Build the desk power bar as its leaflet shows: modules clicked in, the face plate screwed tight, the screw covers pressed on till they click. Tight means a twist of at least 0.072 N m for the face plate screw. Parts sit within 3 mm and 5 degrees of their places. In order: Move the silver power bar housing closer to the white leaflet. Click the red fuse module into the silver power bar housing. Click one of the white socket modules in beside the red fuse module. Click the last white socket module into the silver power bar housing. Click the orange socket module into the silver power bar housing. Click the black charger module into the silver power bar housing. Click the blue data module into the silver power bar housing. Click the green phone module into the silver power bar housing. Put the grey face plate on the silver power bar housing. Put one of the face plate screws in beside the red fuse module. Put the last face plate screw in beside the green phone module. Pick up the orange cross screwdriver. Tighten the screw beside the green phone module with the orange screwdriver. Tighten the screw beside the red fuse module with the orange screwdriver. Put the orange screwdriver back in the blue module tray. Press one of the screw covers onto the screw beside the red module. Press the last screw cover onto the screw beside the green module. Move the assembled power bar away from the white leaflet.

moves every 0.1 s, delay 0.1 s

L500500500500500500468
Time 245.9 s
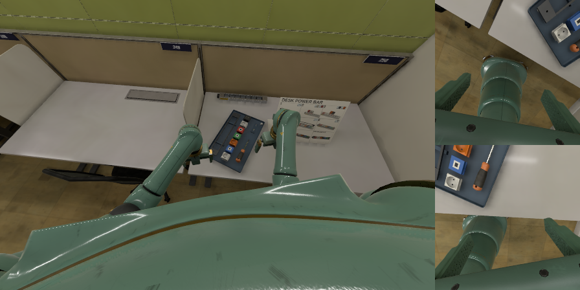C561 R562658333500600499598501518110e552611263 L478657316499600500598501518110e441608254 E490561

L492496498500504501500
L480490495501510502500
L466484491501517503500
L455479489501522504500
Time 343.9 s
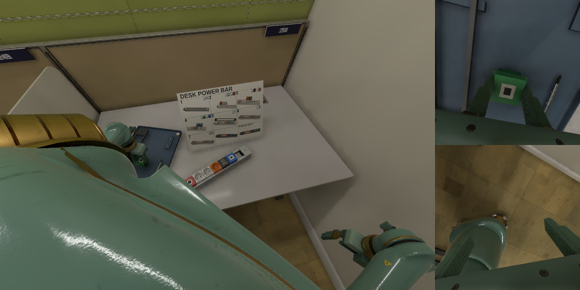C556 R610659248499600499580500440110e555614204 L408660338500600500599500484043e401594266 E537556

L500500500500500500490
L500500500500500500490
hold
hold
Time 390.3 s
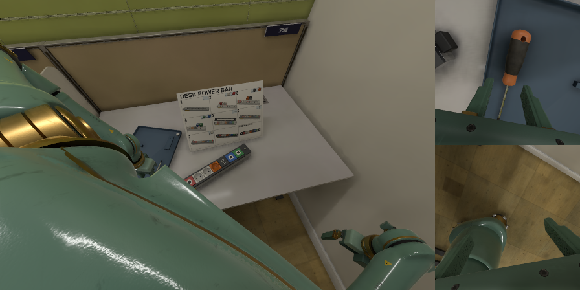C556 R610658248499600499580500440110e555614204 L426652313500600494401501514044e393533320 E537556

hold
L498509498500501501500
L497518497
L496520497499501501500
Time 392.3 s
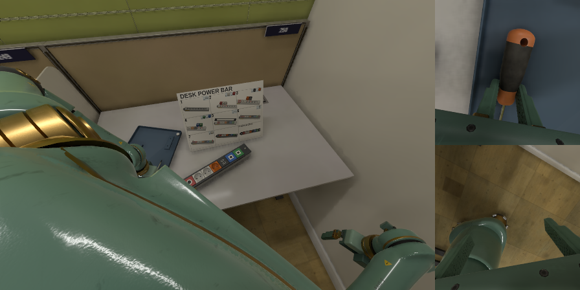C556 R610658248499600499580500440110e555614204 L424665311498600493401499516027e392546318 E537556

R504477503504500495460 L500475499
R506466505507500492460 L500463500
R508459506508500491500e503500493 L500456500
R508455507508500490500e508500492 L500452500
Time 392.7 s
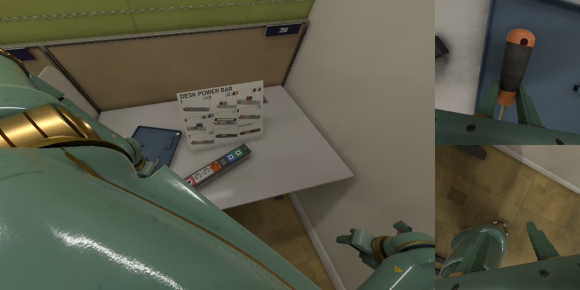C556 R612647250508599507580498440058e554614202 L424653311498600493401499516027e393537319 E537556

R508457506508500490500e509500494 L500453499
R506464505507500492500e507500497 L500461499
R505474504505500494500e506499499 L500472500
R503486503503500497500 L500485500
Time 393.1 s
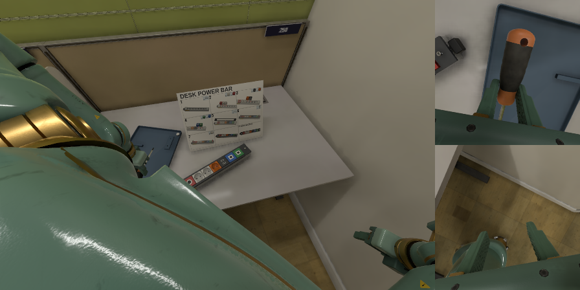C556 R615630253521596518579494439058e558614200 L424635311498600493401499516027e396516320 E537556

R501495501
hold
hold
B500500501
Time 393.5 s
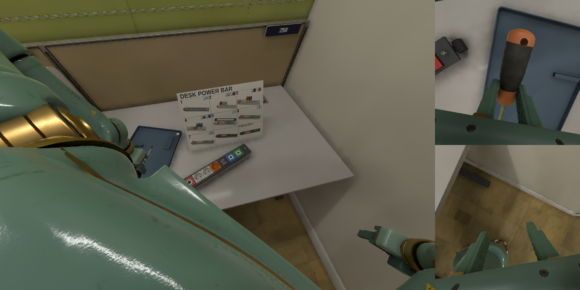C556 R615628253523595519579493439058e559613200 L424633311498600493401500516027e398512319 E537556

B499501507
B496502519
B494503533
B492504546
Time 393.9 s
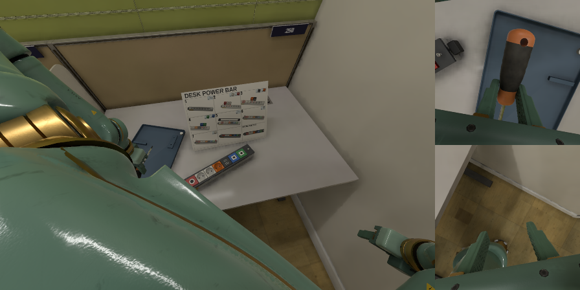C556 R615628253523595519579494439058e558613199 L424633311498600493401499516027e399512321 E537556

B489505557
B488506565
B487507571
B486507574
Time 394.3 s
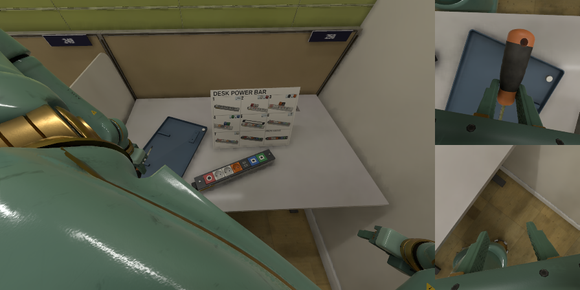C556 R615628253523595519579494439058e559613198 L424633311498600493401499516027e401512322 E537556

B486506574
B486506570
B488506565
B490505557
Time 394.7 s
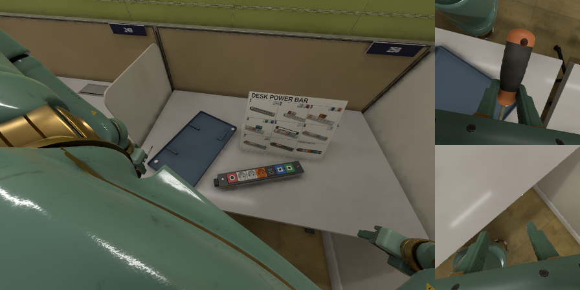C556 R615628253523595519579494439058e559613199 L424633311498600493401500516027e401512322 E537556

B491505546
B493504533
B496502519
hold
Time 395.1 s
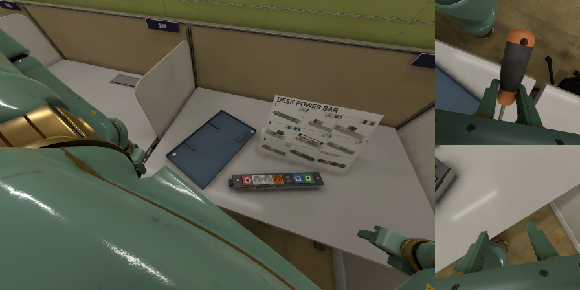C556 R616628253523595519579493439058e559613200 L425633311499600493401500516027e399512320 E537556

hold
hold
hold
E499500
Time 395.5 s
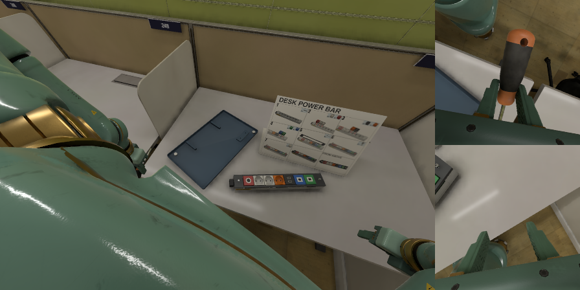C556 R615628253523595519579494439058e559613200 L424633311498600493401499516027e398512319 E537556

E486499
E460498
E433496
E420495
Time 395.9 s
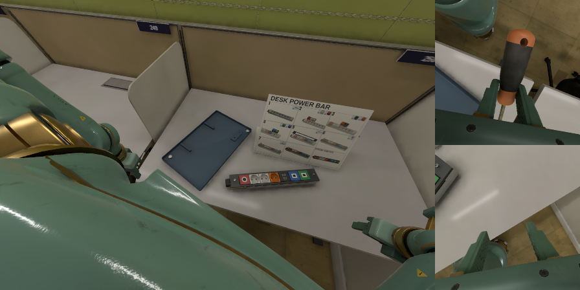C556 R613628263521595521584494446058e562614205 L418633304499600493400499507027e390512309 E532555

E431496
hold
hold
hold
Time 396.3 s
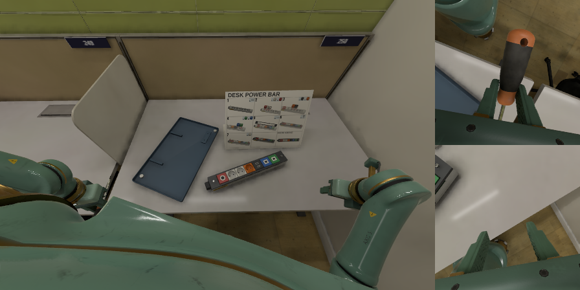C555 R601628292515595526595494471058e567614222 L402633278501600493402499480027e374512277 E516554

hold
hold
hold
hold
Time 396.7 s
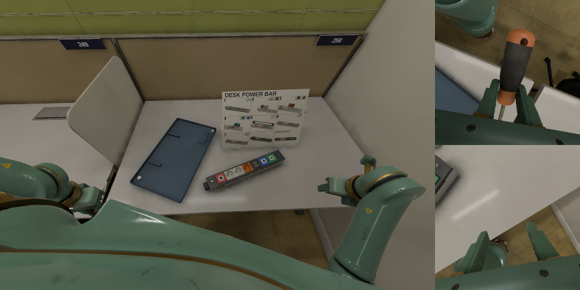C555 R600628293514595526596494472058e567614223 L401633277501600493402499479027e373512275 E516554

hold
R501498502500498498500
R503496506500495495500
R505492512501492491500
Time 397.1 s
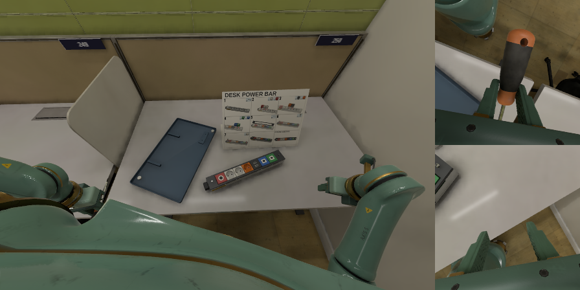C555 R601628294516595527596491474058e567614223 L401633277501600493402499479027e373512275 E516554

R507488518501489486500
R508483524501485481500e510498508
R509477530501481476500e513497510
R508470535502478472500e513496512
